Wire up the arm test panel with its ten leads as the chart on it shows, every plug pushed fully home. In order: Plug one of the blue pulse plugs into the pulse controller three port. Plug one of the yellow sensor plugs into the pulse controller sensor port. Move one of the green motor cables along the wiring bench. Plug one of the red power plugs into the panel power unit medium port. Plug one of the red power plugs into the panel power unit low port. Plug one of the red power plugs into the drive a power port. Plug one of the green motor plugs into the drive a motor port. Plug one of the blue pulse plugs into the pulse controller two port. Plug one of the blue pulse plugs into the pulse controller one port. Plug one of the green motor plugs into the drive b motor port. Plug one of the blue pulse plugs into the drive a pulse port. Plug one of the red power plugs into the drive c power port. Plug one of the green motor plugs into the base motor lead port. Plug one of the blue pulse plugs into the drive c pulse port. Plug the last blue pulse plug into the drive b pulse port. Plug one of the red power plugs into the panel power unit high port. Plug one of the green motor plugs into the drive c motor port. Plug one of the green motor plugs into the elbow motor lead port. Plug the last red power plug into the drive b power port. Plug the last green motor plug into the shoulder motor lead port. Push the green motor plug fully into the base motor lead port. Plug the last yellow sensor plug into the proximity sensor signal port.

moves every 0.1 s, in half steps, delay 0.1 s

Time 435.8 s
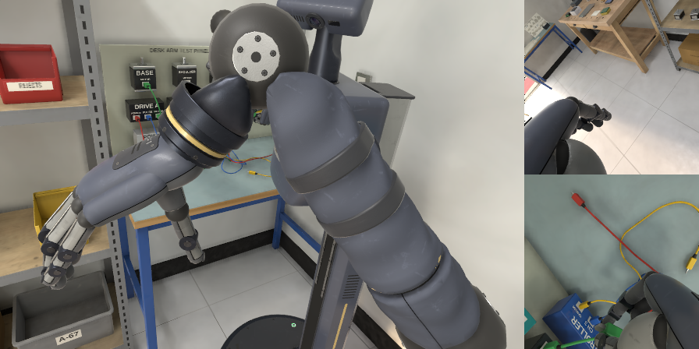C527 R506618607435528571531595492003t517534625i517557625m507545562r490543556l478542551e473527556 L475561318500600500599500517096t515512623i521394624m504394625r487393622l472396602e554570310

R536554489496536485500
R534552489495534487500t500515495
R532552488495536487500
R532554488495536487500
R530556488493536487500
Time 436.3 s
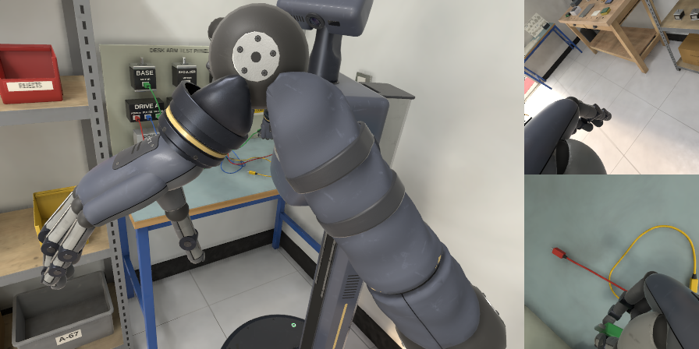C527 R517633605466537586538589477003t517534625i517557625m507545562r490543556l478542551e471533558 L476561318500600500599500517096t515512623i521394624m504394625r487393622l472396602e554570310

R532558490491536488500
R537558492491534488500
R547560496488534487500
R554562500488532487500
R561562503487528491500
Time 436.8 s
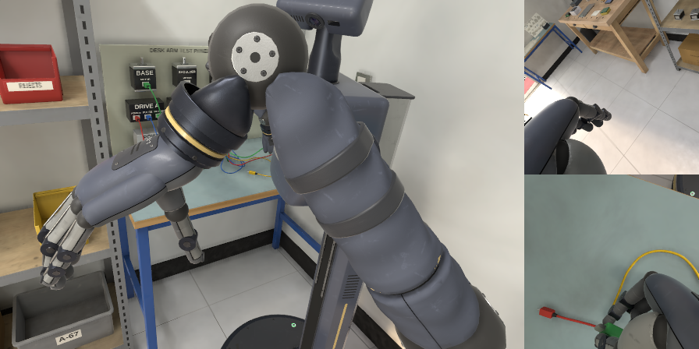C527 R529649603499547588538582457003t517534625i517557625m507545562r490543556l478542551e472543563 L475561318500600500599500517096t515512623i521394624m504394625r487393622l472396602e554570310

R566558506488524493500
R560546509492518494500
R550532510495512495500
R534520506
R521514503
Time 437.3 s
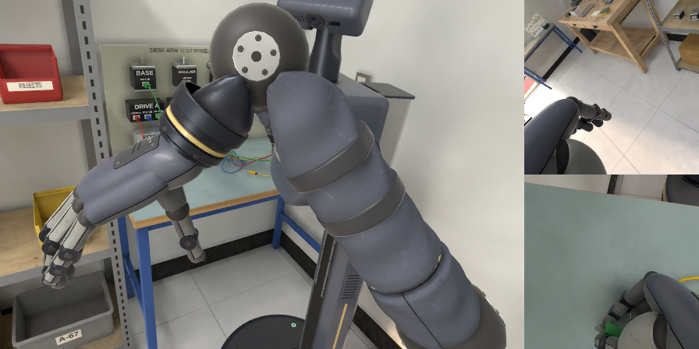C527 R544661605514553584535577446003t517534625i517557625m507545562r490543556l478542551e482552573 L476561318500600500599500517096t515512623i521394624m504394625r487393622l472396602e554570310

R511508501
hold
hold
hold
hold
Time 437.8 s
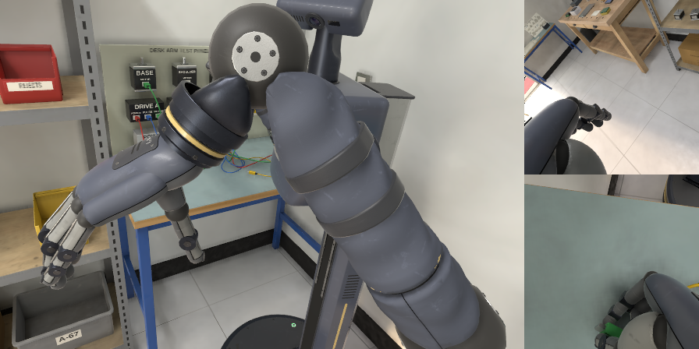C527 R546662605514553584535577446002t517534625i517557625m507545562r490543556l478542551e484553574 L475561318500600500599500517096t515512623i521394624m504394625r487393622l472396602e554570310

hold
Rt499515495
hold
hold
hold
